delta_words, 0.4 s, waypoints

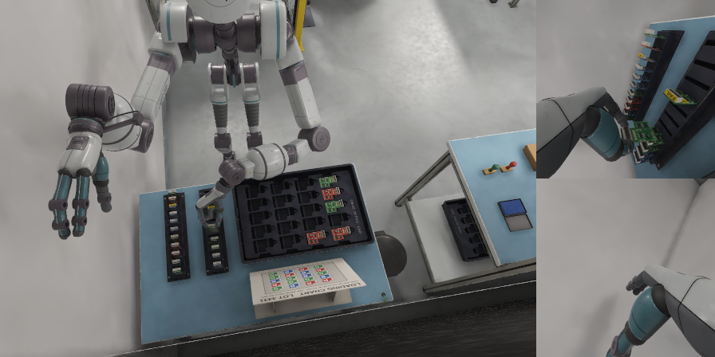R -344 677 210, 4 58 -81, 2 -81 -58, 119, tips 21 -14 152, 30 130 154, 6 130 154. L -212 1421 407, 12 69 -71, 99 -1 16, 11, tips 21 -36 153, 24 -81 155, 9 -54 83. Base. Camera 1582, 2 92 40, 100 -2 0

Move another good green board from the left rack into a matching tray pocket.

R right 0t500500500i500500500m500500500 L right 60 up 49 away 6 tipaway 6 ccw 8 tipleft 8 close 11t503482495i502518495m500500496 B500500500
